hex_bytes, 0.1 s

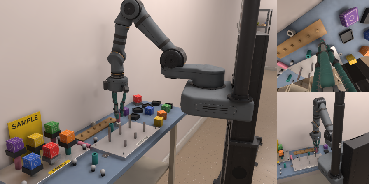R -101 493 1214, 0 100 -1, 28 1 96, 19. Base. Camera 543, 0 29 96, 100 0 0

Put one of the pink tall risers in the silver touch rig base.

7FF7FF797800800800FFE800800800
